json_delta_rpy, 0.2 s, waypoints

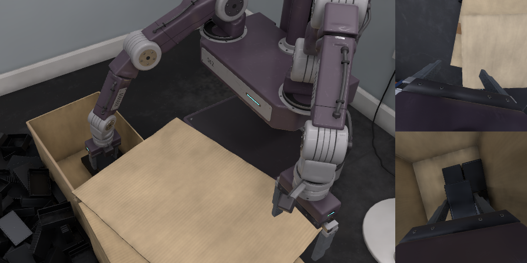R 488 -286 99, 1 -26 -97, -100 -7 0, 69. L 330 461 495, 0 0 -100, 0 -100 0, 110. Camera 764 760 1257, -39 -60 -70, -84 54 0

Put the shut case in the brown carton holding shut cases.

{"right": {"position": {"x": 0.7, "y": 0.9, "z": -1.7}, "rotation": {"roll": 0.0, "pitch": 0.0, "yaw": 0.1}, "grip": 0.54}, "left": {"position": {"x": -0.1, "y": -0.5, "z": -2.9}}}
